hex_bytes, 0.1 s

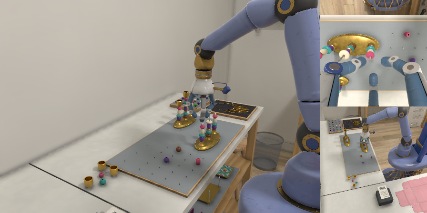R 157 359 920, 0 100 0, -89 0 -46, 33, tips 0 -25 147, 21 12 147, -21 12 147. Base. Camera 1330, 0 33 94, 100 0 0

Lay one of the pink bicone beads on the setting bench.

8077E6867800800800C4B800800800800800800800800800800800800
